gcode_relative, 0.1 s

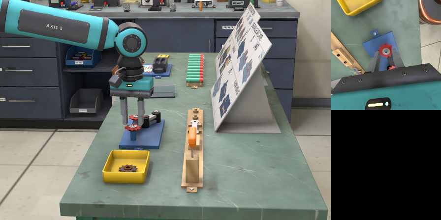R 608 128 71, 0 0 -100, -99 15 0, 33. Camera 786 -1182 556, -6 94 -33, 100 6 -1

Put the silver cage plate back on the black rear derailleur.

G91 G1 X9.3 Y5.8 Z8.3 A0.0 B0.0 C0.5 S33.0
